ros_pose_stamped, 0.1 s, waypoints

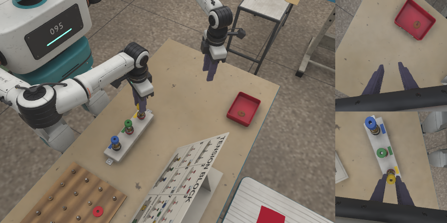R 403 69 98, 0 0 -100, -92 39 0, 27. L 534 338 130, 0 0 -100, 73 -68 0, 44. Base. Camera 801 -361 915, -30 48 -83, 82 58 3
right_pose: {position: {x: 0.4034, y: 0.0694, z: 0.0978}, orientation: {x: 0.553, y: -0.833, z: -0.001, w: 0.001}}
right_gripper: {position: 0.0267}
left_pose: {position: {x: 0.5343, y: 0.3381, z: 0.1296}, orientation: {x: -0.916, y: -0.401, z: 0.000, w: 0.000}}
left_gripper: {position: 0.0439}
base: {forward: 0.0000, left: 0.0000, turn_left: 0.000}

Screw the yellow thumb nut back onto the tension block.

right_pose: {position: {x: 0.4034, y: 0.0693, z: 0.0974}, orientation: {x: 0.553, y: -0.833, z: -0.001, w: 0.001}}
right_gripper: {position: 0.0154}
left_pose: {position: {x: 0.5343, y: 0.3379, z: 0.1298}, orientation: {x: -0.916, y: -0.401, z: 0.000, w: 0.000}}
base: {forward: -0.0007, left: 0.0000, turn_left: 0.000}
